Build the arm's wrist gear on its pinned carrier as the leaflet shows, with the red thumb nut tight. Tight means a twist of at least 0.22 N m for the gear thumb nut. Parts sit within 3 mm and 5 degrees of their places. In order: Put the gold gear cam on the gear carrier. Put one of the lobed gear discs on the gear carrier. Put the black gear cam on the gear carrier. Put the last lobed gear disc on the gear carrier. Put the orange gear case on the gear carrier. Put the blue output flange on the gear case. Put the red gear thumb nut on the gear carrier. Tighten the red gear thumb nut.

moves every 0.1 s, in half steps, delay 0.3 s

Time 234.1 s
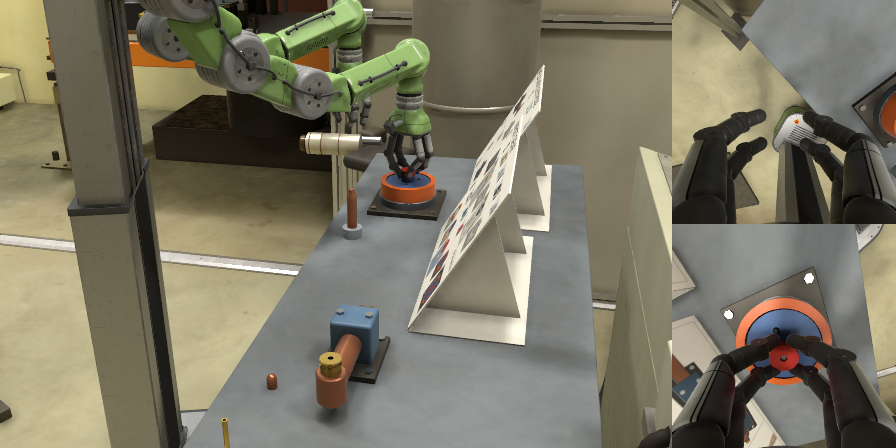C524 R539650668500600500434500575006t519489646i518510645m482512646r482489645e482590616 L508637728500600499550499413040t518528647i518472646m482472646r482527646e444583684

R497496497500566500500t499509496i500489494m500485493r500511495
R497496497500566500500i500488494m500484493r500512495
R497496497500562500500t499507497i500491496m500487495r500509497
R497496497500548500500i500492497m500489496r500507498
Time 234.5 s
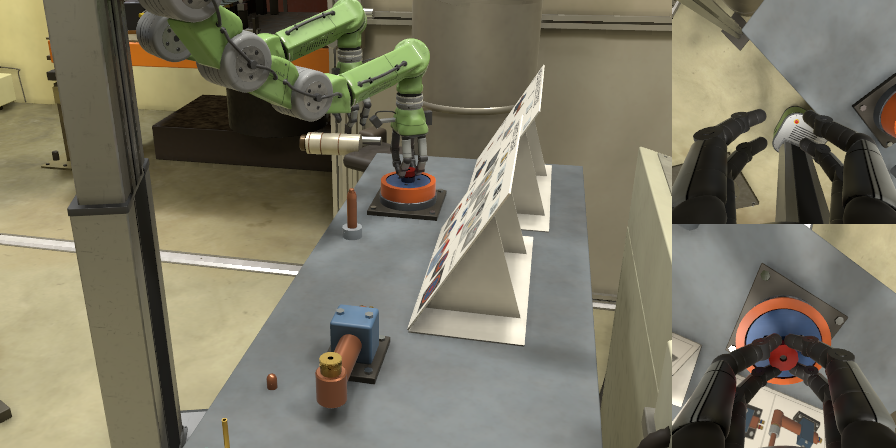C524 R539650668500600500485500599001t519491646i518508645m482511646r482491644e482590616 L508637728500600499550499413040t518528647i518472646m482472646r482527646e444583684

R497498497500494500500t499505498i500493498m500490497r500505498
Ri500493497m500490496
Rm500490496r500506497
hold
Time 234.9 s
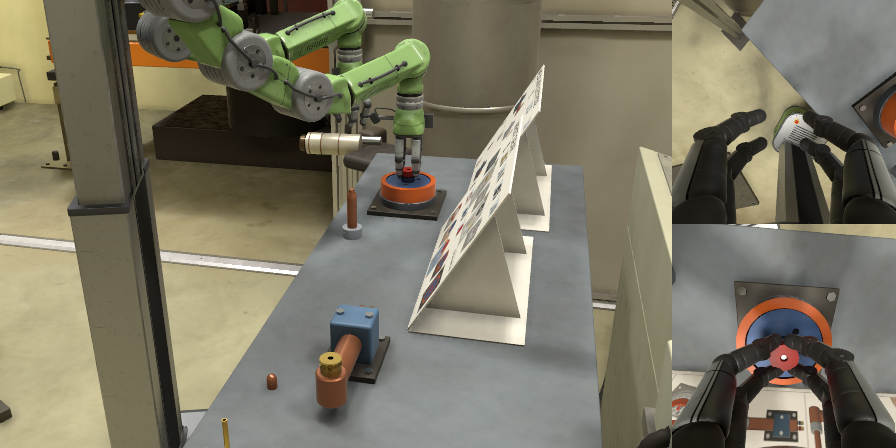C524 R539650668500600500520500598001t519491645i518508645m482511646r482492644e482590616 L507637728500600499550499413040t518528647i518472646m482472646r482527646e444583684

hold
R497498497500514500500t499504498i500494497m500492497r500506498
R497498497500524500500t499502499i500496498m500495498r500503499
R497498497500518500500t499501500i500498500m500497499r500501500
Rt499501500i500500501m500497499r500499500
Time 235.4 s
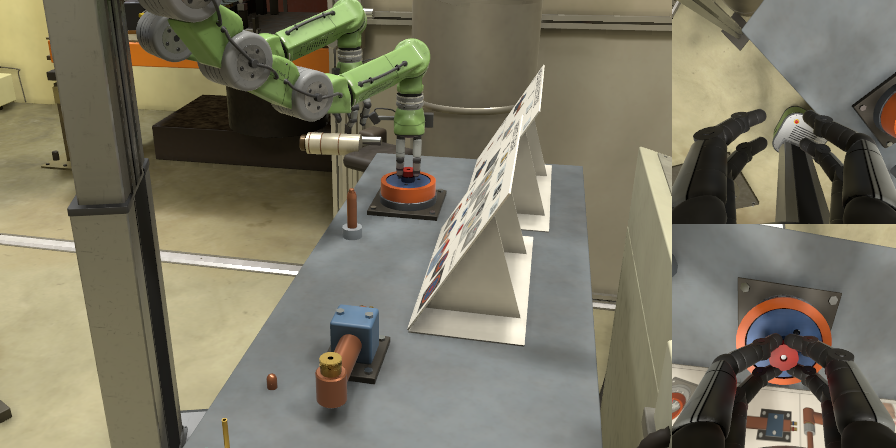C524 R539650668500600500511500599001t519491645i518508645m482510645r482491645e482590616 L508637728500600499550499413040t518528647i518472646m482472646r482527646e444583684

R497498497500504500500m500497499
Rt499501500i500501500m500498500r500498501
Ri500502500m500499500r500498501
Rt499500500
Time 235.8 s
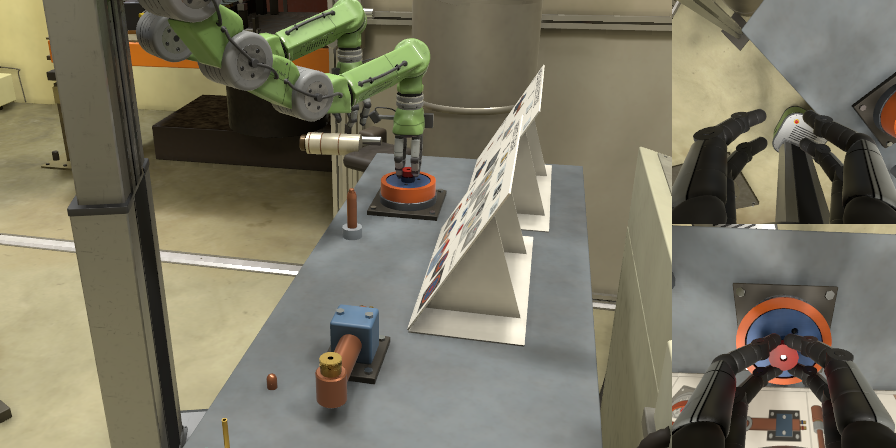C524 R539650668499600500521500598003t519489646i518508646m482511646r482491645e482590616 L507637728500600499550499413040t518528647i518472646m482472646r482527646e444583684

Rr500498501
R496500495i500502501r500497501
R498500494
Rm500499500
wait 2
R499500496500494500500t500498500i500504501m500501500r500495501
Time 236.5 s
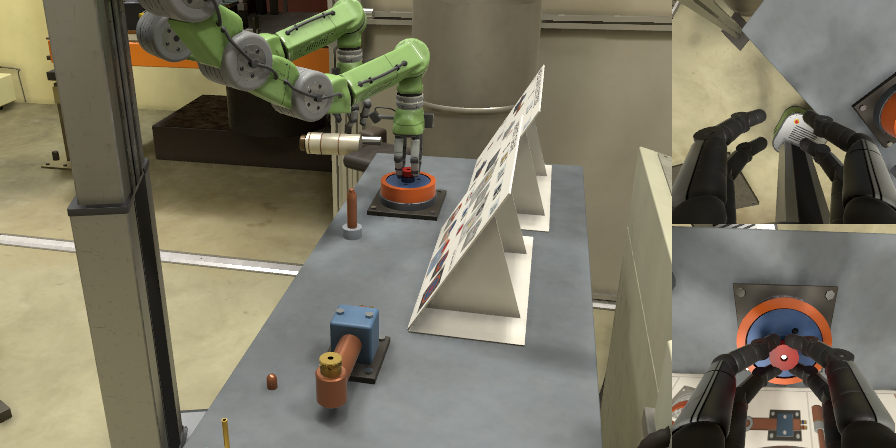C524 R539650668500600500521500598004t519489646i518509646m482512647r482490645e482590616 L507637728500600499550499413040t518528647i518472646m482472646r482527646e444583684

R497500497502488499500t500492500i500510501m500507500r500490501
R497500497502488499500t500485500i500516501m500513500r500484501
R497498497500492500500t500486500i500517501m500515500r500485501
R499492498500496500500i500513500m500513500r500490501
R499482498i500506500m500506500
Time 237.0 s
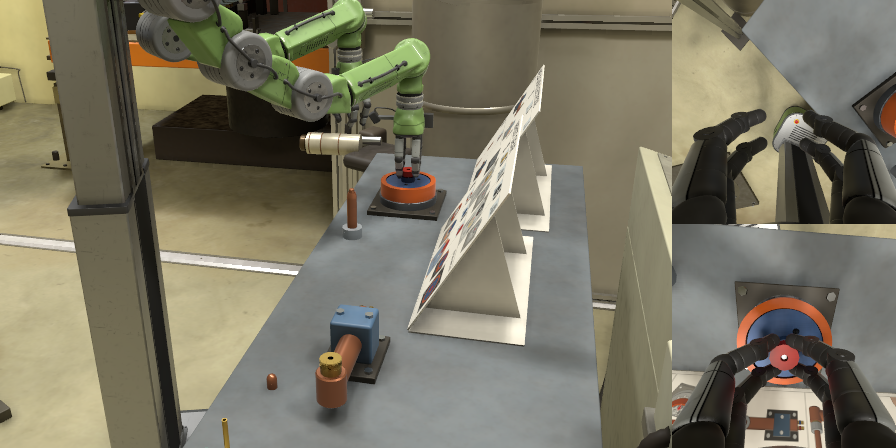C524 R539650668500600500515500599014t519484646i518514646m482515646r482485646e482591616 L507637727500600499550499413040t518528647i518472646m482472646r482527646e444583684

R492462494i500502500m500502500r500498500
R484442484500504500500
R474428475500510500500
R467420470500514500500
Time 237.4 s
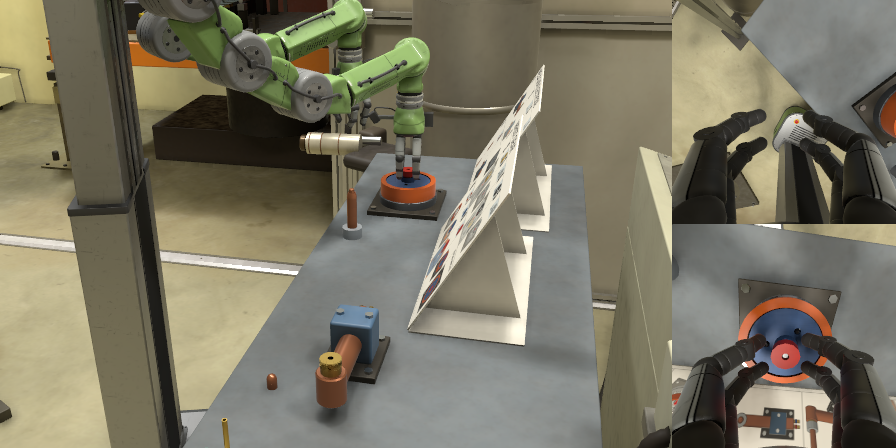C524 R539648667500600500512500599040t519473646i518528647m482529646r482472647e481591615 L508637728500600499550499413040t518528647i518472646m482472646r482527646e444583684

R470422473498512501500
R476432481498508501500
R488452489
R496474495
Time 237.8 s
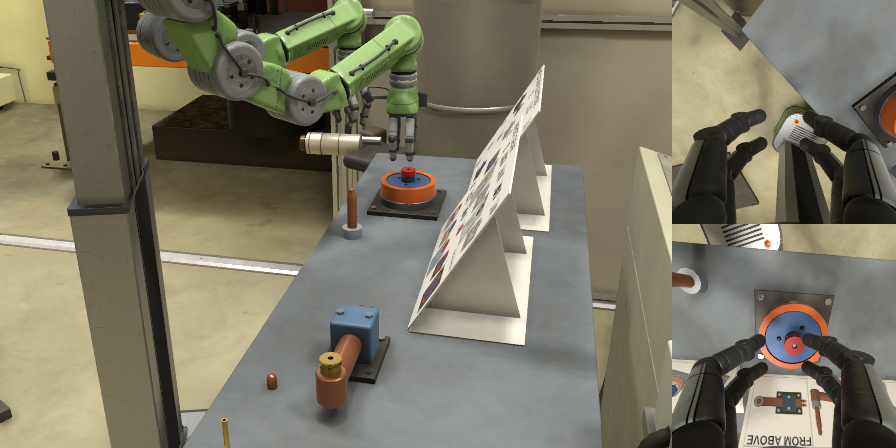C524 R534633663501600501519499598040t519472646i518528647m482529646r482472646e478591612 L507637727500600499550499413040t518528647i518472646m482472646r482527646e444583684

R497490497
Re500484503
hold
R497498497
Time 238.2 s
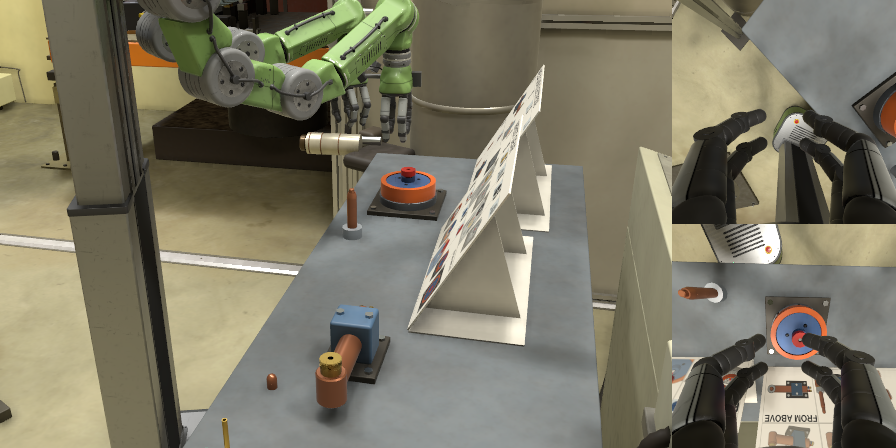C524 R532624661501600501522499598040t519472646i518528647m482529646r482472646e478588612 L507637728500600499550499413040t518528647i518472646m482472646r482527646e444583684

hold
hold
hold
hold
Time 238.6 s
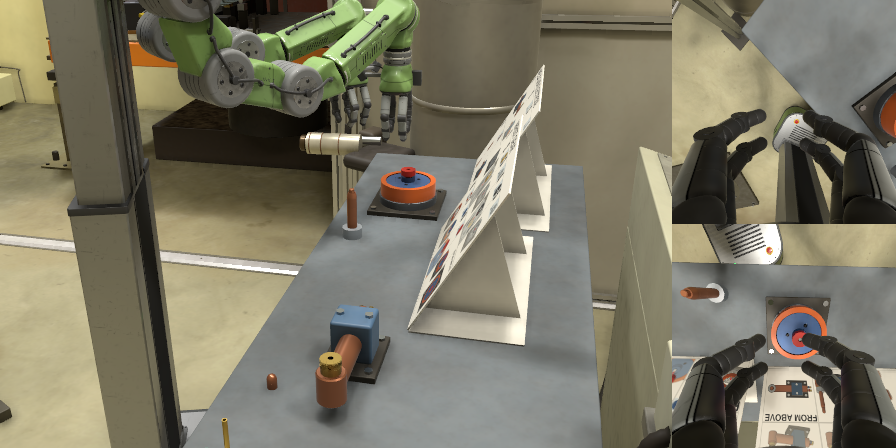C524 R532624661500600500521500598040t519472646i518528647m482529646r482472646e477587612 L507637727500600499550499413040t518528647i518472646m482472646r482527646e444583684

hold
hold
hold
hold
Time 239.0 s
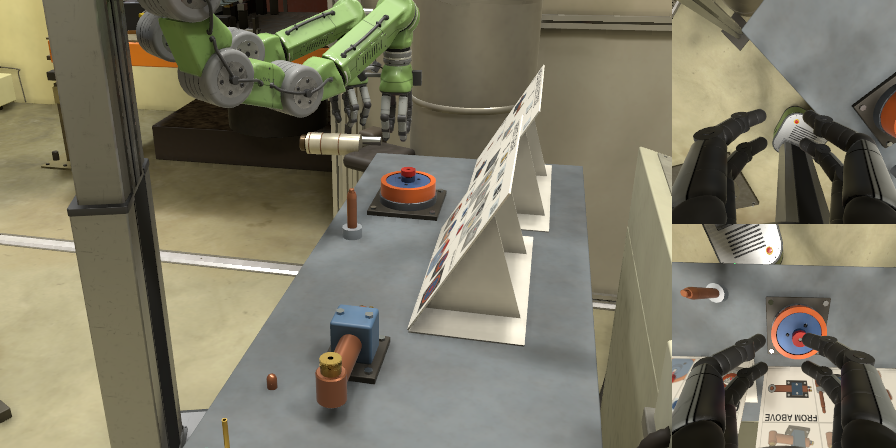C524 R532624661500600500522500598040t519472646i518528647m482529646r482472646e477587612 L508637728500600499550499413040t518528647i518472646m482472646r482527646e444583684

hold
hold
hold
hold
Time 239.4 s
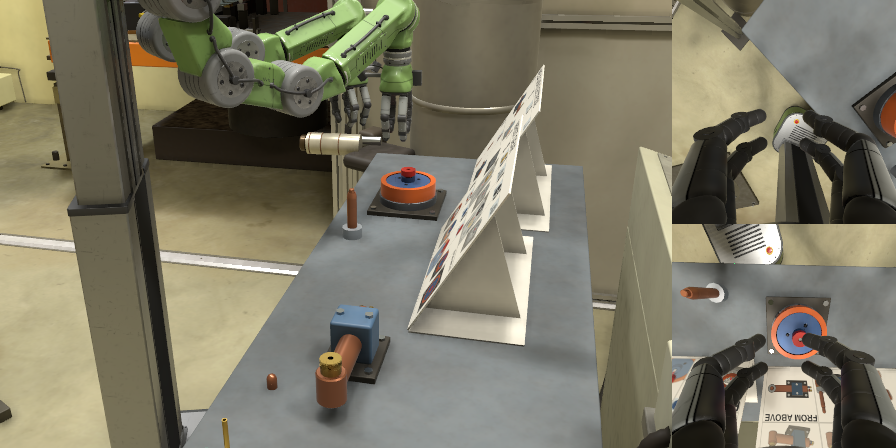C524 R532624661500600500522500598040t519472646i518528647m482529646r482472646e477587612 L507637727500600499550499413040t518528647i518472646m482472646r482527646e444583684

done
